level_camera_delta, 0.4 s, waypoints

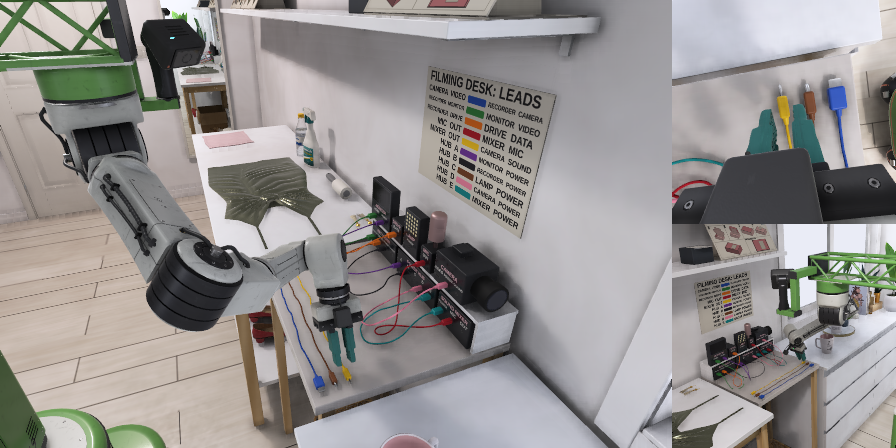R 11 648 603, 15 91 -39, -93 0 -36, 20. Base. Camera 1492, 0 48 88, 100 1 0

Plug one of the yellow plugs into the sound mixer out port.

R504525496 B500500500
